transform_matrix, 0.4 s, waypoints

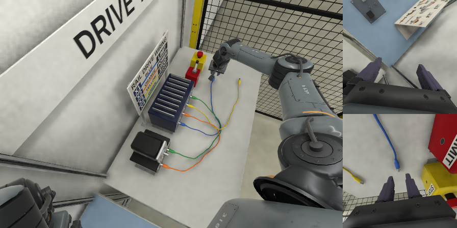R 468 -730 84, 17 -39 -91, 92 40 0, 32. L 309 216 406, -10 45 -89, 53 77 34, 94. Base. Head -46 63. Camera 204 -45 806, 32 -33 -89, -72 -70 0
right matrix: -0.359 0.918 0.170 0.468 0.832 0.397 -0.386 -0.730 -0.422 0.003 -0.906 0.084; gripper: 0.032
left matrix: -0.841 0.533 -0.097 0.309 0.439 0.775 0.455 0.216 0.317 0.340 -0.885 0.406; gripper: 0.094
base: 0.000 0.000 0.000
head: -0.799 1.100

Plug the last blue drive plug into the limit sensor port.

right matrix: -0.359 0.918 0.170 0.466 0.832 0.397 -0.386 -0.738 -0.422 0.003 -0.906 0.022
left matrix: -0.840 0.533 -0.097 0.309 0.439 0.775 0.455 0.216 0.318 0.340 -0.885 0.406
head: -0.797 1.100
